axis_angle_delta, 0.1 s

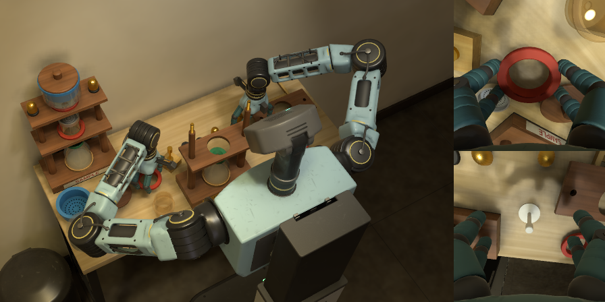R 428 -175 106, 0 0 -100, 17 -99 0, 102, tips 18 -59 131, 19 59 131, -19 59 131, -19 -59 131. L 424 183 46, 0 0 -100, -64 77 0, 63, tips 19 39 131, 19 -40 131, -19 -40 131, -19 39 131. Camera -500 546 1671, 46 -32 -83, -50 -87 6

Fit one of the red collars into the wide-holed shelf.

right position: 0.0 0.0 0.0; gripper: 10.2; index: 0.0 0.0 0.0; middle: 0.0 0.0 0.0; ring: 0.0 0.0 0.0
left position: -0.9 1.0 6.4; rotation: 0.00 0.04 -1.00 1.5; gripper: 4.8; thumb: 0.0 -1.3 -0.1; index: 0.0 2.2 -0.3; middle: 0.0 2.0 -0.3; ring: 0.0 -2.1 -0.3
